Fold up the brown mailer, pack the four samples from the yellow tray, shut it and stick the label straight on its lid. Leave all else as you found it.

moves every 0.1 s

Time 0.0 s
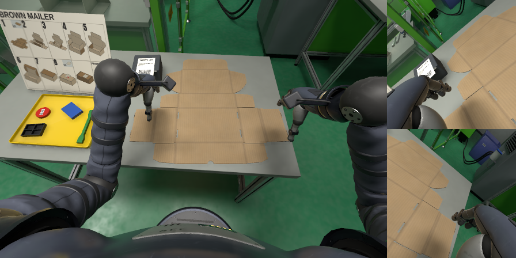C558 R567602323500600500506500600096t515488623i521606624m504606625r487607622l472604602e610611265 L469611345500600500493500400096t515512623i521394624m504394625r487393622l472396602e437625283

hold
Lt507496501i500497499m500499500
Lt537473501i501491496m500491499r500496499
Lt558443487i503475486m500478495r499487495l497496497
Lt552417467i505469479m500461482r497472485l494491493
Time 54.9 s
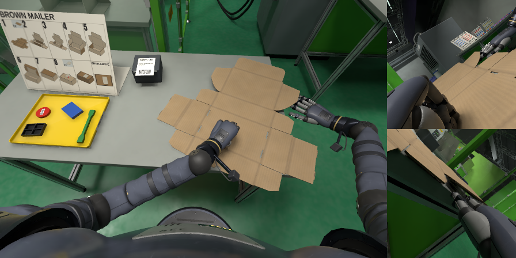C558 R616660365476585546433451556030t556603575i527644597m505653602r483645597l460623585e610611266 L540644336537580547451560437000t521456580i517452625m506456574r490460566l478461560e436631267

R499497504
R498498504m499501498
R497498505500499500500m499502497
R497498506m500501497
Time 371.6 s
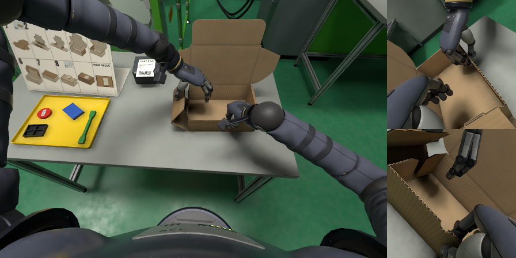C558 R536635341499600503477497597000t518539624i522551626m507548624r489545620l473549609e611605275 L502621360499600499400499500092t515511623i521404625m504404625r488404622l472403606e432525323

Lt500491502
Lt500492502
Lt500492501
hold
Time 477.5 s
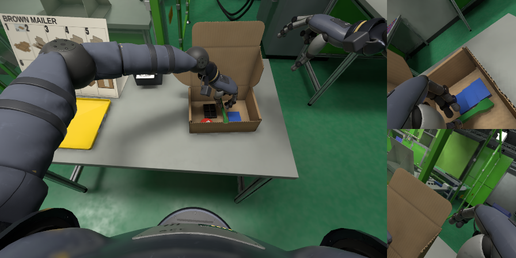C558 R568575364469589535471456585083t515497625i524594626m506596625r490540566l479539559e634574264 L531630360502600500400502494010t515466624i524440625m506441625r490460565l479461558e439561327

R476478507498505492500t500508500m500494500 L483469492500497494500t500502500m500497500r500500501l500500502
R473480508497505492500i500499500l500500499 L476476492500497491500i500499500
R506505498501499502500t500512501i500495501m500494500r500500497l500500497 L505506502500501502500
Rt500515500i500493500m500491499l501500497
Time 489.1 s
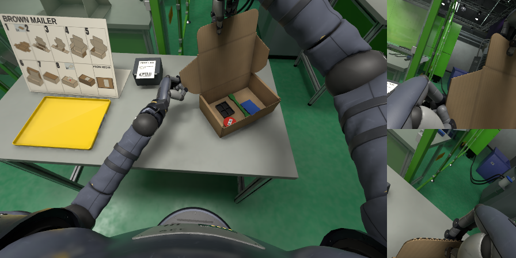C558 R520575388500600500497500600000t511540623i524548623m507554626r490542556l478542551e579560317 L498613369579534551537540416000t521457580i517449626m506457575r490460566l478461560e425631261

Rt511532484i497492496m497477486 L511497500t501498500
Li500503499
Rt513531484i496493497m497476485 Lm500500499
hold
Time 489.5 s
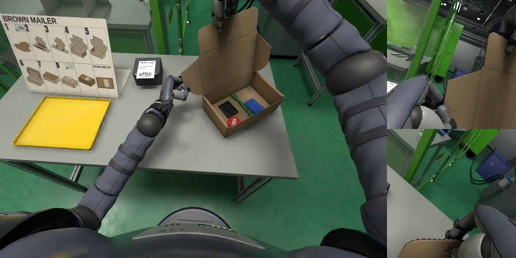C558 R520575388500600500497500600000t510541623i522549623m506555626r490543556l478542551e579560317 L500614369578534552538540416000t521456580i517449625m506457575r490460566l478461560e429632260

L502497500500501500500i501504499
L501498499
Rt515532484i499491496 L500498498t501498499i501505498m501500500
L498498498
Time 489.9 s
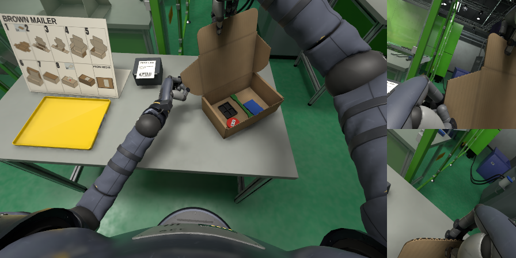C558 R520575388500600500497500600000t510540623i523548624m506555626r490543556l478542551e579560317 L499614368579534551537540416000t521456580i517450625m506456574r490460566l478461560e428632259

L496499497i501506498
L496500497
Rt515533483i497493496m498475484 L495501497
L494501497t500499500
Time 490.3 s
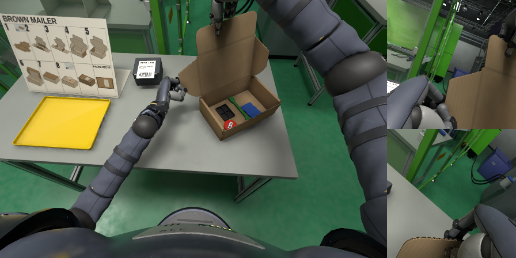C558 R520576387500600500496500600000t511540624i523548624m506555626r490543556l478542551e579560317 L497614367579534551537540416000t522455580i517450625m507456574r490460566l478461560e426631258

L494501496i501507498m499500500
L494501496
L493501497
Rt516533482m498474482 L491501497t499501501
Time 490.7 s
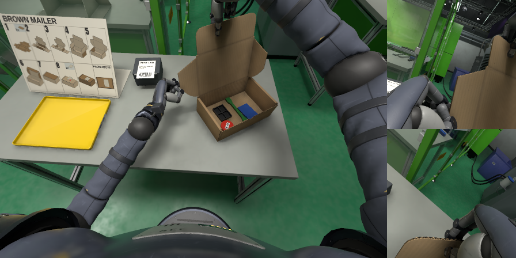C558 R520576387500600500496500600000t511540623i523548623m506555626r490543556l478542551e579560317 L494614366579534551537540416000t522455580i518454624m506456574r490460566l478461560e423631257

R500499500 L489500496
L486500496
L484500496
L482500496i500502499
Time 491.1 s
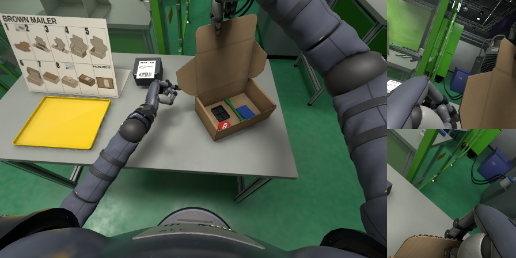C558 R520576387500600500496500600000t512540623i523549624m506555626r490543556l478542551e579560317 L487614364579534551537540416000t521456580i518455623m506456574r490460566l478461560e417629255

L483500496
Rt516532482 L490500498i499500500
Li499496501
Rt514532483i497488495m498477484
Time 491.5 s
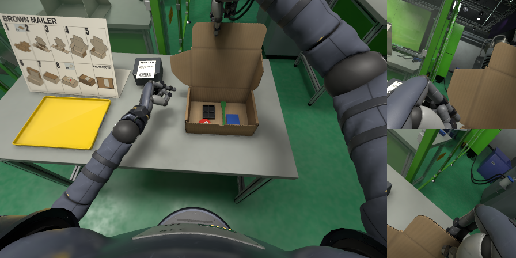C558 R520576387500600500497500600000t517540624i524553625m506550625r490543556l478542551e579560317 L484614364579534551537540416000t521456580i518455624m506456574r490460566l478461560e413628253

Rt511532483i496485494 Li500498501
R500500499502501500500i496484493m498481486
R499500496507502500500
R499500492511503500500 Li500499500
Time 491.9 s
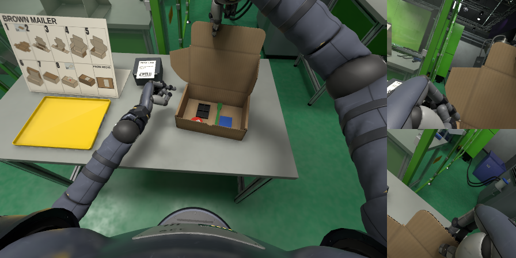C558 R519576386500600507498493600000t522539624i528553625m506548623r490543556l478542551e581561317 L484614364579534551537540416000t521456581i518453624m506456574r490460566l478461560e413628253

R499500490513503500500t504532483i492484492m498483488
R500501491513503500500
R500501491513503500500
R499502490513502500500t503532483i501487494m498483488
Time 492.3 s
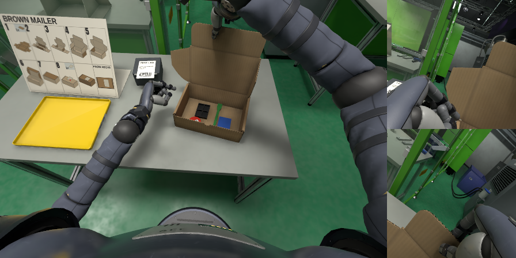C558 R519575383500596527502473596000t521540624i518552624m506548623r490543556l478542551e586566314 L484614364579534551537540416000t521456581i518453624m506456574r490460566l478461560e413628253

R499502490514501499500
R500503489514501499500
R500504489513501500500t500531484
R500505489513501500500
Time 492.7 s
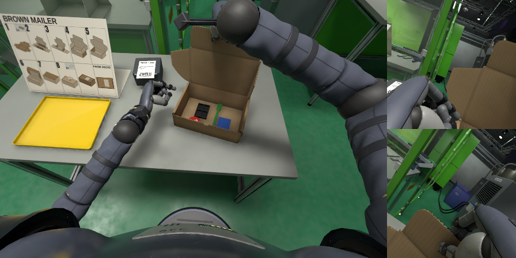C558 R519576379501589546503454589000t523540624i524553625m506548623r490543556l478542551e591571312 L484614364579534551537540416000t521456581i518453624m506456574r490460566l478461560e413628253

R501506490513500499500
R501507490513500499500t497531484i496485493m498484489e510510493 L500500500
R501509491514501500500
R501510492514501500500t496530484
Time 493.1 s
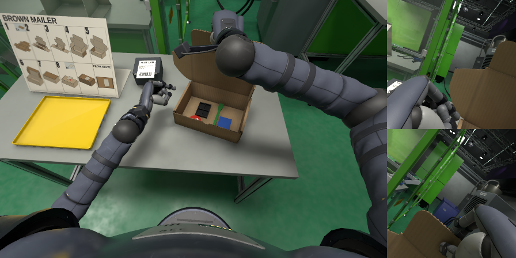C558 R519576375501577564502436577000t522541623i522554625m506549623r490543556l478542551e595575309 L484614364579534551537540416000t521456581i518453624m506456574r490460566l478461560e413628253

R501512493513500500500
R502513494513501500500t496529485
R503515495513501499500
R502515495513501499500t495528486e504513491
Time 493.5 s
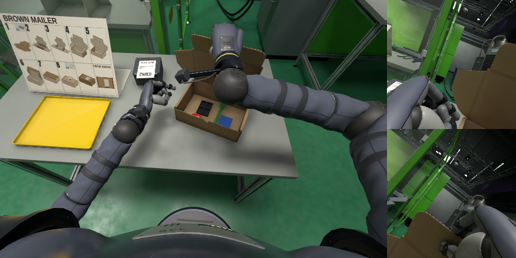C558 R519578372502562578502422562000t522542623i522555625m506549623r490543556l478542551e597581306 L484614364579534551537540416000t521456581i518453624m506456574r490460566l478461560e413628254

R502516496513501500500
R503516498513501500500t493528486i498482492m498484490
R504518499513500499500
R504518500511500500500t499530484m498486493
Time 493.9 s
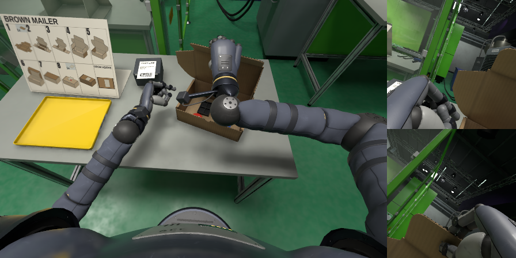C558 R519582370503545589501411545000t522541624i527554625m506550623r490543556l478542551e598587303 L484615364579534551537540416000t521456581i518453624m506456574r490460566l478461560e414628253

R503514501506500500500
R501508503
hold
R501505503499500500500
hold
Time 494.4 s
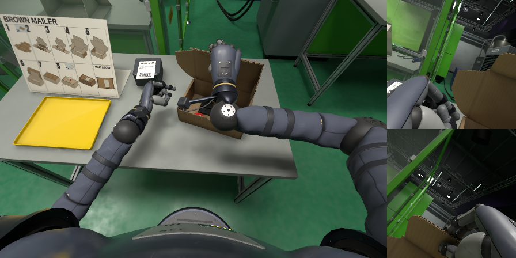C558 R519583369502541591502409541000t523541624i528553625m508550624r490543556l478542551e598589301 L484614364579534551537540416000t521456581i518453624m506456574r490460566l478461560e413628253

hold
hold
Rt498532483i491483491m497486492
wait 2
L501500502501503503500
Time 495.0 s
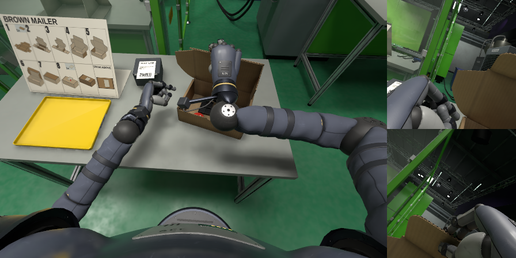C558 R519583369502541591502409541000t523541624i529553625m506550624r490543556l478542551e598589301 L484614364579534551537540416000t521456581i518453624m506456574r490460566l478461560e413628253

Rt499532483i491482491 L503501503502506505500
L503502504503508508500
L504502505504510510500
Ri497482492m498484491 L504502505504512511500
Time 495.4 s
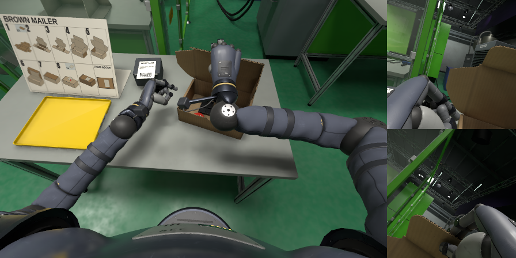C558 R519583369502541591501409541000t522542623i521554625m506551624r490543556l478542551e598589301 L485615365580541544522547415000t521456581i518453624m506456574r490460566l478461560e404621261

L504503504504512511500
Ri500484493 L504503504504511511500
Ri503486494m498483490 L504503504504511511500
L504503503504512512500
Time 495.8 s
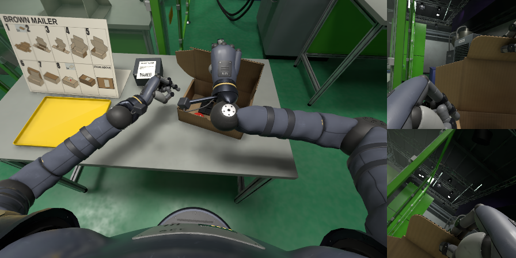C558 R519583369502541591501409541000t523542623i522554625m507551624r490543556l478542551e598589301 L487617366579552533499555416000t521456581i518453624m506456574r490460566l478461560e393609273

Rt499530483i498484492 L504503503504512512500
L504504503504512511500
L504504503504512511500
Rt498530483i495483492 L503505503505512510500
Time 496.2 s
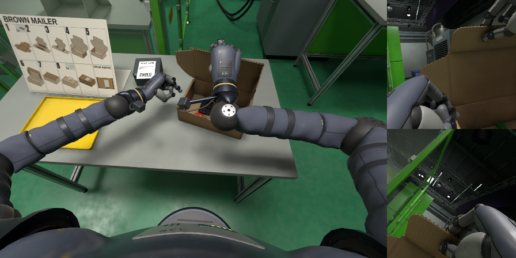C558 R519583369502541591501409541000t524542623i525554625m507551624r490543556l478542551e598589301 L489619366575562524477558421000t521456581i518453624m506456574r490460566l478461560e387593286

L503505503505512510500
L504505503504512510500
L504505503504513509500
Rt498529484i499484493 L504507502505513509500
